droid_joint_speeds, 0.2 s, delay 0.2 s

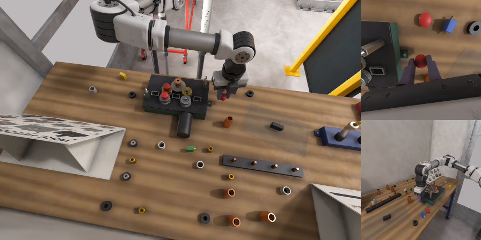R joints 22 104 -90 117 -78 83 -102, 588 263 62, 0 1 -100, -27 96 1, 26. Torso joints 589. Base. Camera 988 156 609, -44 -7 -90, -16 99 0

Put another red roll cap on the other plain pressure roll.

[0.56, 0.02, 0.21, 0.07, 0.10, 0.16, -0.55, 0.85, 0.000, 0.000, 0.000, 0.00]
